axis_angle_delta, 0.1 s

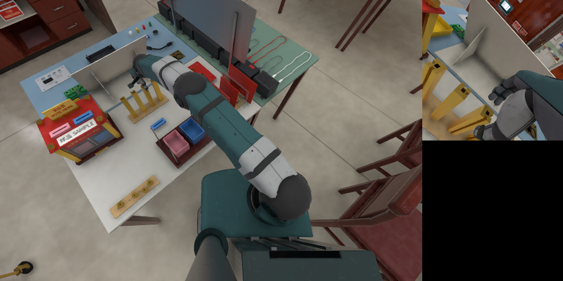R 637 521 982, 2 -2 -100, 73 68 0, 52, tips 15 14 124, 21 80 125, 4 80 125. Base. Head 0 66. Camera 0 173 1717, 41 0 -91, 0 -100 0

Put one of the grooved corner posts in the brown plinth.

position: 0.0 0.0 -1.7; rotation: 0.44 -0.85 -0.28 0.1; gripper: 5.2; thumb: 0.0 0.0 0.0; index: 0.0 0.0 0.0; middle: 0.0 0.0 0.0
base: 0.0 0.0 0.0
